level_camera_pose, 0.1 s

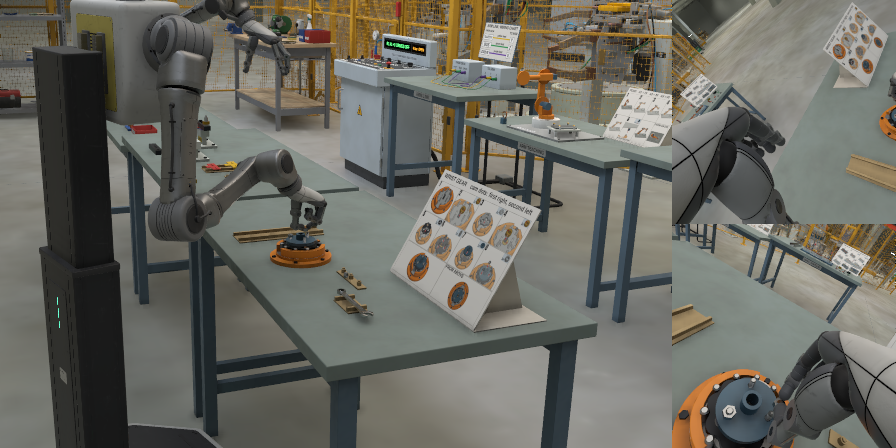R -70 650 2182, -7 98 19, 87 -3 48, 0, tips 18 39 122, 19 61 124, 7 49 69, -11 46 61. L -209 277 2589, 0 100 0, -98 0 22, 104, tips 9 10 133, 25 -112 135, 6 -113 135, -11 -113 131. Base. Camera 743, 0 28 96, 100 -2 0
R483663795493598519587497548000t500500500i500500500m500500500r500500500 L448569897500600500402500522104t500500500i500500500m500500500r500500500 B500500500

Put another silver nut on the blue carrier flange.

R482665796493598519588497548000t501509496i502492496m500500501
